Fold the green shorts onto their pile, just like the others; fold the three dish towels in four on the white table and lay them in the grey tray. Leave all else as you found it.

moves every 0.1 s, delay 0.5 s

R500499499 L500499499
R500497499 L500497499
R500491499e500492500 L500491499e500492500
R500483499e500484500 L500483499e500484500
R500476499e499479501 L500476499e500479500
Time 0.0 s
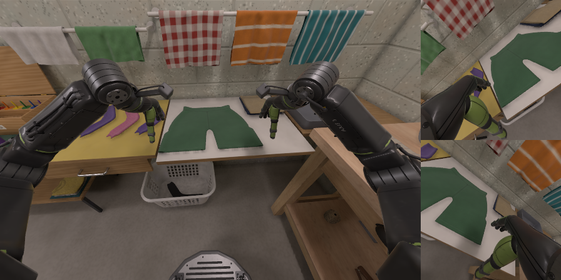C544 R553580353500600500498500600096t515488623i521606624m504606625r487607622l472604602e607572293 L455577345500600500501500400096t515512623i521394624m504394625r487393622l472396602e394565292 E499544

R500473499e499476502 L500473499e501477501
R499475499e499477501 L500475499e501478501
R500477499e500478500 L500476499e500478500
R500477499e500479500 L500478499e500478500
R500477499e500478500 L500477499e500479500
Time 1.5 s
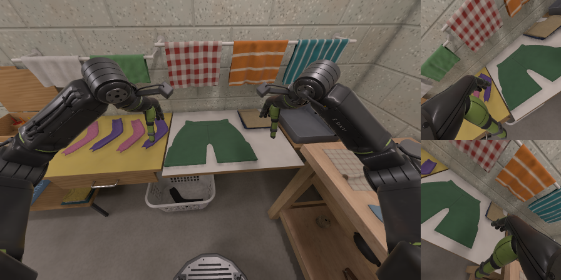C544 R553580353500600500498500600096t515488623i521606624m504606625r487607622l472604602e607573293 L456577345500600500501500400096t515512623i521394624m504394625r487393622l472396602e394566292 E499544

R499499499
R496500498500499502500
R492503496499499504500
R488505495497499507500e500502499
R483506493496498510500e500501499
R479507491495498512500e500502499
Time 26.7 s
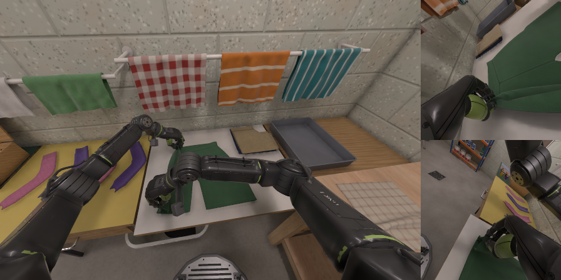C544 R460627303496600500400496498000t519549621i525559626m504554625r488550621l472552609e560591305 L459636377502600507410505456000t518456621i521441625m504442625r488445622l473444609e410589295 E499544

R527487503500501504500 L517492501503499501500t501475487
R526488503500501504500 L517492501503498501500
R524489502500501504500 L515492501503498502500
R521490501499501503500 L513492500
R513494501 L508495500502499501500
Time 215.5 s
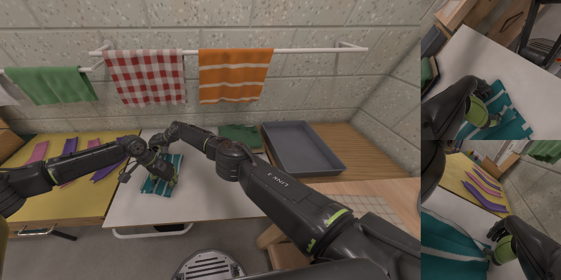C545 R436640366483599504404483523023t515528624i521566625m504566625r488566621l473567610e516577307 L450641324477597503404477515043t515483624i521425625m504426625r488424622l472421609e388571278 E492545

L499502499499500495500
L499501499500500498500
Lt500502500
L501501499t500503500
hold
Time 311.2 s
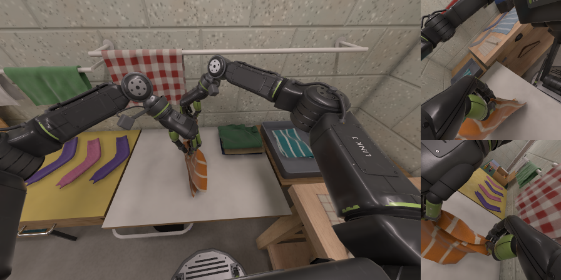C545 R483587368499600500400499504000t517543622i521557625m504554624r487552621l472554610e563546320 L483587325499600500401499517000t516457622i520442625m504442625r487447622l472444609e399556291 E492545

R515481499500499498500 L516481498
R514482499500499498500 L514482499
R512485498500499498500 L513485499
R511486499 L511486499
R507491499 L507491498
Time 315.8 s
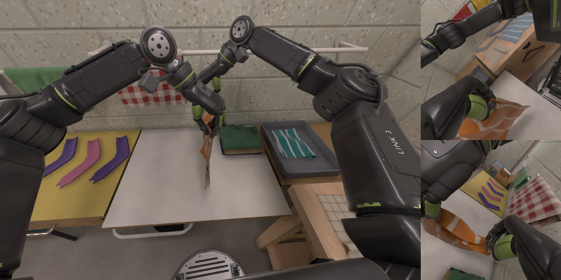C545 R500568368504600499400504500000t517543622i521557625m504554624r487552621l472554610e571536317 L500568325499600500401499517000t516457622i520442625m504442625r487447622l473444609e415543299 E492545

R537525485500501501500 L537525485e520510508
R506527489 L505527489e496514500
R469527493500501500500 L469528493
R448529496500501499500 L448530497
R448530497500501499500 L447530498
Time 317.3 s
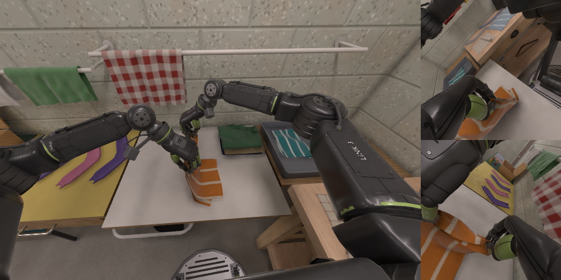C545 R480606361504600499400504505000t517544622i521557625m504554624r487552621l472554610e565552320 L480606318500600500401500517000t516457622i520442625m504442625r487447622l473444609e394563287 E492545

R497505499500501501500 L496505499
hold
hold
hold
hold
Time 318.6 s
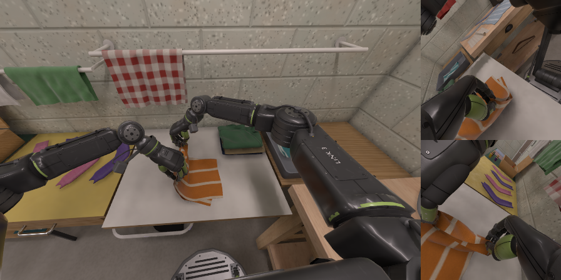C545 R469618361504600500400504507000t517544622i521557625m504554624r487552621l472554610e554560321 L469618318500600500401500517000t516457622i520442625m504442625r487447622l473444609e388568279 E492545

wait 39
R487499499500502501500e487500499 L487500499
R473500499501504503500e477500499 L473501499
R468500497501504503500 L468501499
R472500498501503503500 L471501498
R477499498501503503500 L476500499
R482499499501503503500 L481501499
R486499499500503502500 L485500499
R488499499500502502500 L488500499
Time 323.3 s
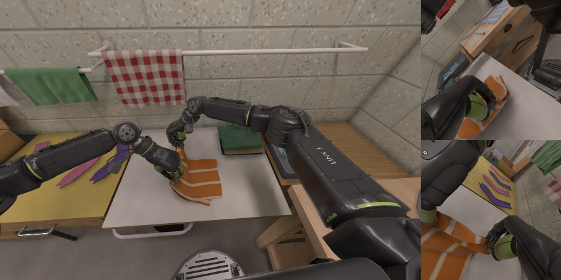C545 R463619361502600500400502510000t517544622i521557625m504554624r487552621l472554610e549560321 L463619319499600500401499517000t516457622i520442625m504442625r487447622l473444609e385568275 E492545

R490499498501501502500 L490500499500501500500
R493499498501501502500 L493499499
R496499499 L496499499
hold
R503498499 L503499500
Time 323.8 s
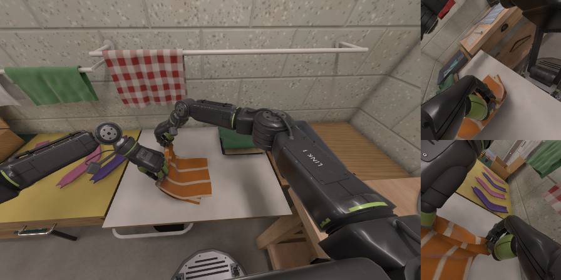C545 R451619361497600500401497515000t517544622i521557625m504554624r487552621l472554610e540561319 L451619319500600500401500517000t516457622i520442625m504442625r487447622l473444609e380568269 E492545

R508498498 L507499500
R515498499500499500500 L514498499
R520498499500498500500e517498503 L519498499500501500500
R523498499500498501500e520498503 L523498499500502500500e508500513
R524498499500498501500 L525498499e510498515
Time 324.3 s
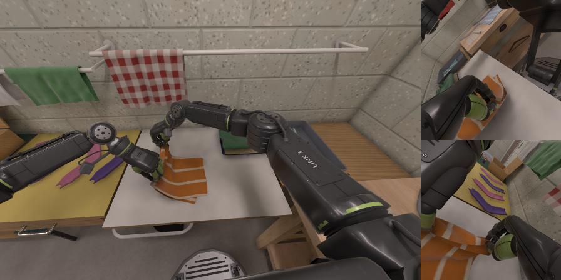C545 R447619361495600501402495517000t517544622i521557625m504554624r487552621l472554610e537562319 L447620319500600500402500518000t516457622i520442625m504442625r487447622l473444609e379568267 E492545

R525498499500498500500 L526498499501502500500
R525499499500498500500 L524499499
R524500499500498500500 L523500499500501500500
R523501498499498500500 L523501499500502500500
R523503499499498500500 L524503499501502500500
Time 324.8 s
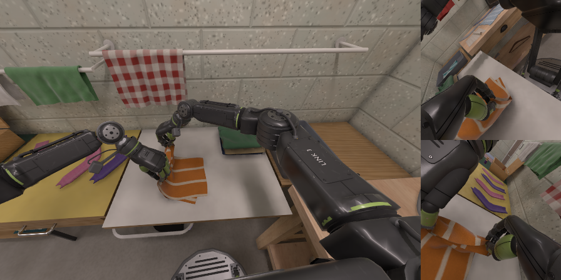C545 R455618361495600501401495515000t517544622i521557625m504554624r487552621l472554610e545561320 L454619319500600500402500519000t516457622i520442625m504442625r487447622l473444609e382568271 E492545

R525505499500498500500 L525505499501502499500
R525507499e519503498 L525507499501502499500
R525508499500499500500e517503498 L525508499502502500500
R525509499500498499500 L524509499502502500500
R524509499 L523509499502502499500
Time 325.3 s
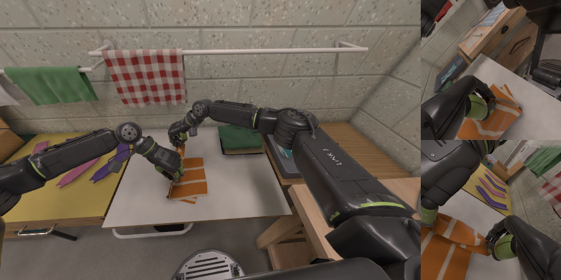C545 R466618361495600501401494512000t517544622i521557625m504554624r487552621l472554610e557562321 L466619319500600500402500522000t516457622i520442625m504442625r487447622l473444609e388569278 E492545

R523510499499499500500 L522509499501502499500
R522509499499499500500 L522509499501502500500
R521510499500498500500 L521510499501502500500
R520510500 L521511499501502500500e516505510
R520512499500499500500 L520512499501502500500e517505510
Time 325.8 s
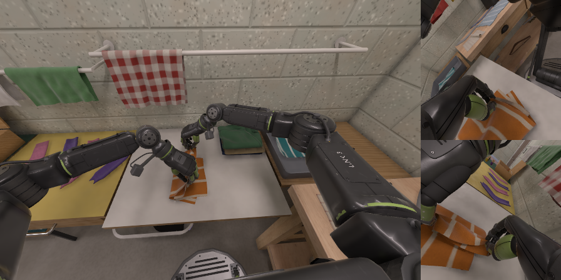C545 R480623361495600501400495508000t517544622i521557625m504554624r487552621l472554610e568564319 L479624319500600502403500526000t516457622i520442625m504442625r487447622l473444609e395573285 E492545

R520513499500499500500 L520512499501502499500e517507508
R519513499500499500500 L519513499501502499500
R519515499 L518514499501502500500
R518515499500499500500 L518516499501502500500
R516514499e506506496 L517515499501502500500
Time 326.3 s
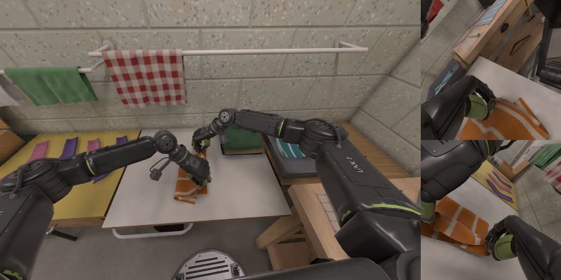C545 R490628361495600500400495506000t517544622i521557625m504554624r487552621l472554610e576568317 L490629319501600503404500529000t516457622i520442625m504442625r487447622l473444609e403576290 E492545

R510508499 L510509498
R504502499
L499499499500500499500
hold
R499499499
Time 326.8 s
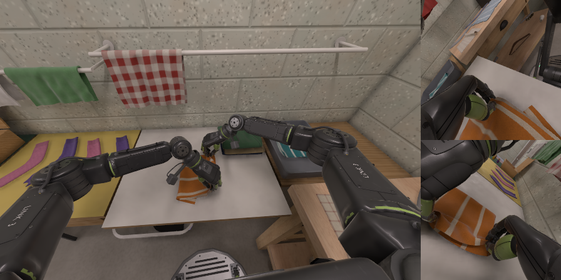C545 R501636361495600500400495504000t517544622i521557625m504554624r487552621l472554610e582573314 L500637319501600505406500533000t516457622i520442625m504442625r487447622l473444609e413581294 E492545

hold
hold
R499499498 L499498499
R498499498 L498499499
L498499499
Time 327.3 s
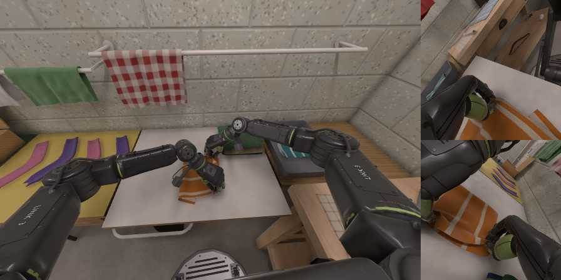C545 R504640361495600500400495504000t517544622i521557625m504554624r487552621l472554610e583573313 L504641319502600505406500534000t516457622i520442625m504442625r487447622l473444609e415582294 E492545

hold
hold
hold
hold
hold
hold
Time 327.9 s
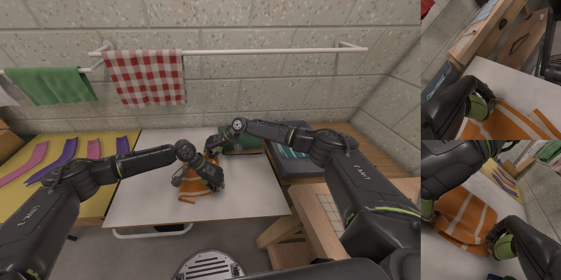C545 R504640361495600500400495504000t517544622i521557625m504554624r487552621l472554610e583573313 L503641319502600505406500534000t516457622i520442625m504442625r487447622l473444609e415582294 E492545

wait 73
R502500499 L503500499500501500500
R504501498 L506502499500502500500
R505502498 L507503499500502501500
R505501498 L507502499500502501500
R504500499 L506501499
L504500499t501490496i500510497
R500499499 L503499498t500493497i500508497m500503499
L503499498t500494498i500508498
L503499497t500498499i500505498m500500499r500497500l500498500
L503499497t499507501i500498499m500496500r500492500l500493500
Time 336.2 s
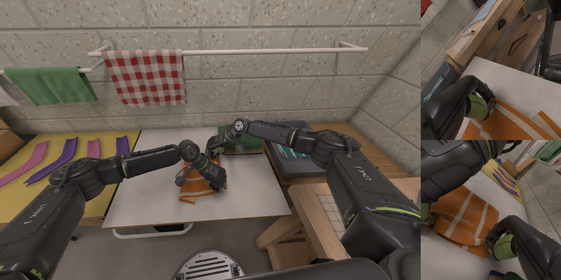C545 R506641360495600500400495504000t517544622i521557625m504554624r487552621l472554610e584574312 L506642319501600505407499537000t516457622i520442625m504442625r487447622l473444609e418583295 E492545

L503498497t499515502i500491500m500491500r500491499l499489500
L502497497i500492501m500494501r500492500l500491500
L501495498t499513502i500491501m500492501r500490500l500491500
L500493499l501494500
L499490499501502499500t500504500
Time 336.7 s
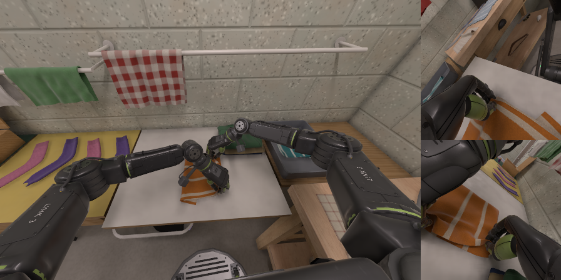C545 R507641360495600500400495504000t517544622i521557625m504554624r487552621l472554610e585574312 L509642318501600505407499537000t516457622i521442625m504442625r487446622l473444609e420583296 E492545

L498489499502503499500t500501500l500498500
L496488499503504499500
L495488500504505498500
L496491500
hold
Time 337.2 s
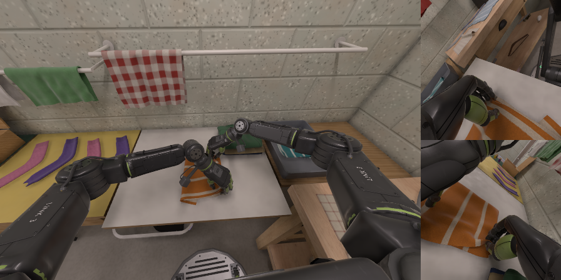C545 R507641360495600500400495504000t517544622i521557625m504554624r487552621l472554610e585574312 L510641318501600505407499537026t515474625i521433625m504433625r487433621l472431609e420583296 E492545

L500499499500501500500
L500499499
hold
hold
hold
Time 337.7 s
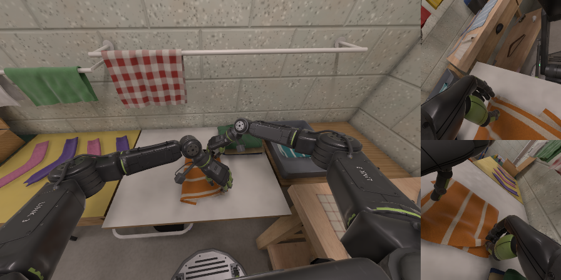C545 R507641360495600500400495504000t517544622i521557625m504554624r487552621l472554610e585574312 L508636318504599509410500543031t515476625i521431625m504430626r487430621l472428609e418581296 E492545

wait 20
L501500499501501499500t500496500i500501500m500501500r500503500l500503500
L502501498502503498500t501491498i500504499m500503499r500505500l500506500
L503502498503503497500t500497500i500501500m500501500r500505500l500505500
L504504498503503497500t501493498i500504499m500503499r500505500l500504500
L503505499503503498500t500498500i500503500m500504500r500503500
L502506499502502499500t500498500i500504500m500505500l500502500
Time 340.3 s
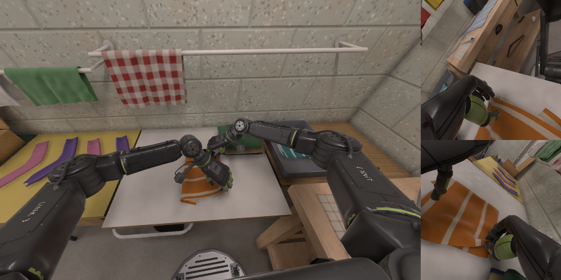C545 R507641360495600500400495504000t517544622i521557625m504554624r487552621l472554610e585574312 L508635318504599509410500544031t515476625i521431625m504430626r487430621l472428609e418581296 E492545

L501507499501501499500e501502500
L500507498t500497500m500501500
L499507499t501489497i500505499m500502499
L499507499t500498500i500501500m500501500
Lt500495498i500504499m500503499
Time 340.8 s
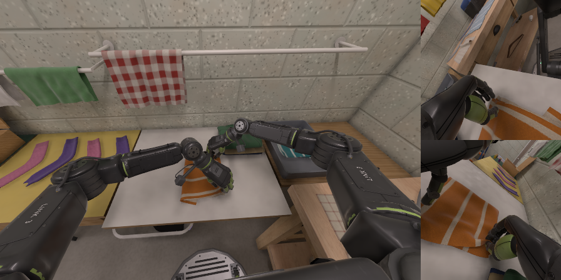C545 R507641360495600500400495504000t517544622i521557625m504554624r487552621l472554610e585574312 L510637318509599513413501549018t516468623i521435625m504434625r487437621l472435609e419583295 E492545

Lt499507502i500498501m500500501
hold
L499499499
hold
L500501499
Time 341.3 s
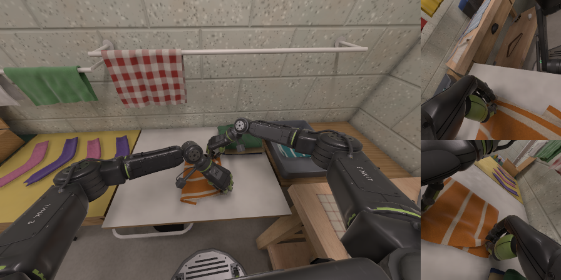C545 R507641360495600500400495504000t517544622i521557625m504554624r487552621l472554610e585574312 L511641318510599514413502549008t516461622i521440625m504438625r487438621l472436609e419584295 E492545

L500503499
L500504499
L499503500
L500502500
L499502500
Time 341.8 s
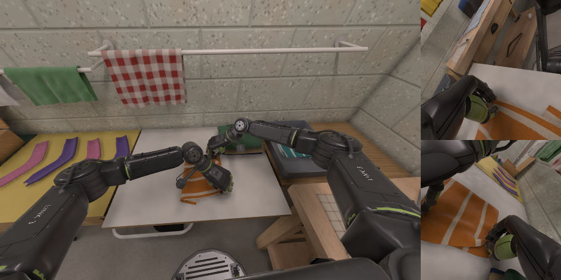C545 R507641360495600500400495504000t517544622i521557625m504554624r487552621l472554610e585574312 L511641318510598514413502549015t515468624i521438625m504438626r487438621l472436609e419584295 E492545

hold
L499502500
hold
hold
Li501498500
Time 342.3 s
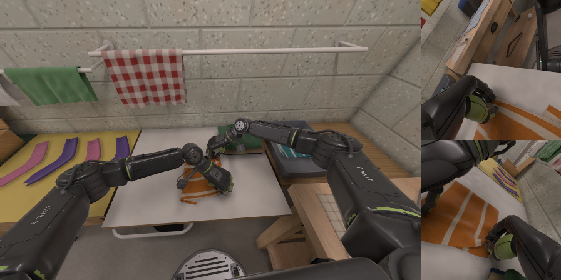C545 R507641360495600500400495504000t517544622i521557625m504554624r487552621l472554610e585574312 L511643318510598514413502549015t515468624i521439625m504438626r487438621l472436609e420585295 E492545

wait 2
L499502499t499502500i500497501m500499500r500499500l500499500
L498502498501498499500
L497503498502495498500t499504500i500496501m500497500r500497500l500497500
L496503499502492498500t500504500i500495501r500498500
L496503499502492499500t500505500i500493501m500497500r500497500l500497500
L497502499501493500500t501504500
L497503499501493500500t501505501i500492501m500497500r500497500l500497500
L497503499501493500500
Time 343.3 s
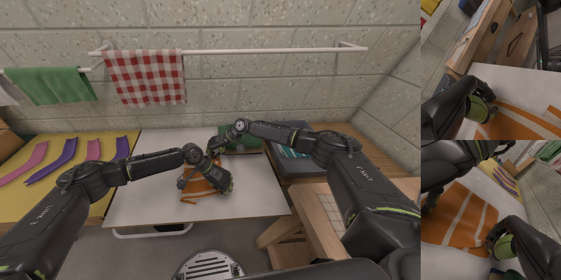C545 R507641360495600500400495504000t517544622i521557625m504554624r487552621l472554610e585574312 L511643318511598515413502548016t515469624i521438625m504438626r487437621l472435609e419586295 E492545

L497503498500494501500t501504501i500492501m500497500r500497500l500497500
L497503498500495501500t501504500
L497503498500495501500t501505500i500492501m500497500r500497500l500497500
L497503498500495501500t501505500
L497503498500495501500t501505500i500492500m500497500r500497500l500497500
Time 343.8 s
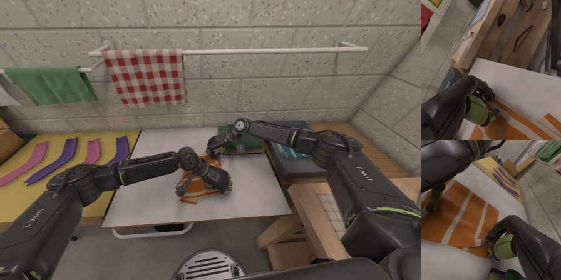C545 R507641361495600500400495504000t517544622i521557625m504554624r487552621l472554610e585574312 L510643319511598518407504537026t515474624i521434625m504434626r487433621l472431609e415586292 E492545

L497503498500496501500t501504500
L497503498500496501500t501505500i500492500m500497500r500497500l500497500
L497502498500496501500
L497503498500497500500
L498503498500498500500i501496501
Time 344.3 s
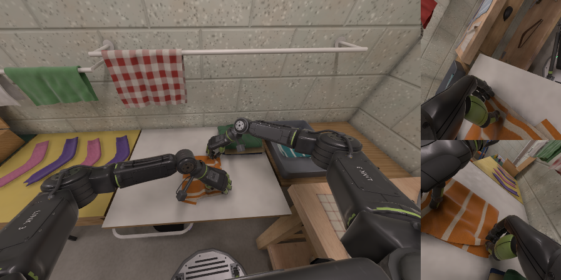C545 R507641361495600500400495504000t517544622i521557625m504554624r487552621l472554610e585574312 L509643318509598519404503527035t515478624i521429626m504429626r487429622l472427609e413586292 E492545

Lt501498500i501498500m500502499r500505500l501505500
Lt501493499i500503500m500503499
L499503499500500501500t501488498i500505499m500504499
Ll500501500
Li500505500r500501500l500501500
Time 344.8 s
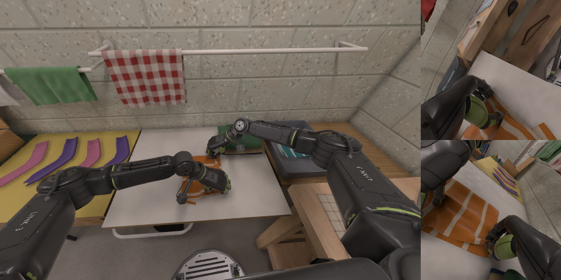C545 R507641361495600500400495504000t517544622i521557625m504554624r487552621l472554610e585574312 L508643318507598520402503520042t515482624i520424625m504426626r487425622l472424609e411586291 E492545

Lt500499500m500502500r500502500l500502500
L498502499t500502501m500501500
Lm500501500r500502500l500502500
Lt500502501i501502500r500502500l500502500
L498503499497500502500t500502501
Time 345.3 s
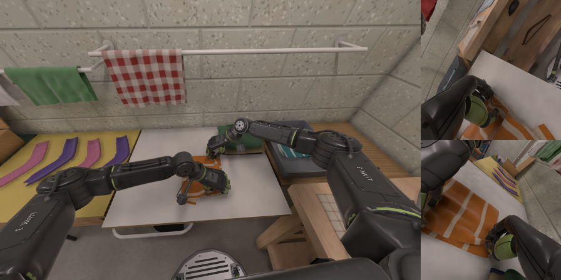C545 R507641361495600500400495504000t517544622i521557625m504554624r487552621l472554610e585574312 L508643318507598520402503520030t515472623i520426625m504430625r487430622l473428609e411586291 E492545

L498503500494500503500t500503501i501501500
L498503500493500503500r500501500l500501500
L498503500494500503500
L498503499
hold
Lt500503501m500500501
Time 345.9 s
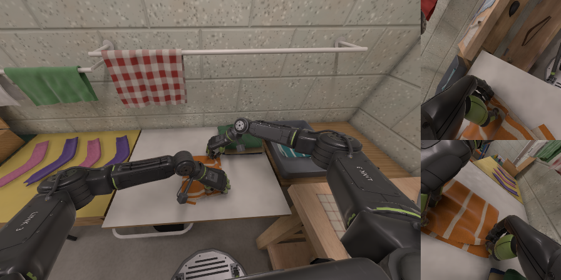C545 R507641361495600500400495504000t517544622i521557625m504554624r487552621l472554610e585574312 L508643318506598517402503520029t515473624i521427625m504431625r487434622l473432609e411586291 E492545

hold
hold
Lt500502500i500501500m500501500r500501500l500501500
hold
hold
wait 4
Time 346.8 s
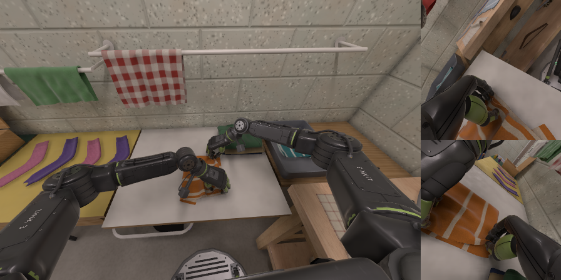C545 R507641361495600500400495504000t517544622i521557625m504554624r487552621l472554610e585574312 L508643318504599510402502519030t515474624i521427625m504432625r487435621l473433609e414586292 E492545

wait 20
Lt501500500i500502500
L497503499499501500500t501495499i500504500m500502499
L496503499499501499500t501488497i500508499m500504499
L495503499500500498500t502482495i500511498m500505498
L496503499t502485496m500505499r500501500l500501500
L496502499i500507499r500502500l500502500
L496502500t500495499m500503500r500503500l500503500
L495502500i500504500m500503500r500503500l500503500
L495503500t500496500m500504500r500503500l500503500
L495503499t500496499i500504499r500503500l500503500
